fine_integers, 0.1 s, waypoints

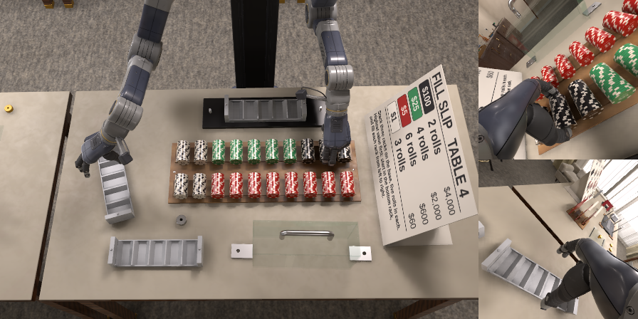R 512 -424 112, 0 0 -100, 29 -96 0, 92, tips 15 -7 125, 24 100 126, 6 100 125, -10 40 66, -21 39 60. L 420 213 32, 0 0 -100, -100 -1 0, 60, tips 15 -11 124, 24 -86 125, 7 -86 125, -10 -41 57, -22 -41 52. Base. Camera 1061 -5 1303, -43 -3 -90, -1 100 -3
51200,-42442,11240,31056,4624,43,9211,1475,-684,12458,2372,10027,12558,638,10027,12536,-969,4028,6622,-2122,3905,5955,41963,21284,3168,-22290,22116,15,6048,1539,-1085,12423,2352,-8627,12527,665,-8639,12515,-1021,-4120,5729,-2161,-4133,5192,0,0,0

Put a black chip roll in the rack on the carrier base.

51178,-42404,11226,31047,4846,14,9215,1487,-698,12486,2368,10046,12553,639,10032,12531,-971,4028,6649,-2120,3889,5980,41975,21248,4622,-22217,22219,17,4583,1705,-3464,12037,2252,-7399,12448,645,-7391,12321,-1045,-4144,5714,-2136,-4180,5133,14,-3,5
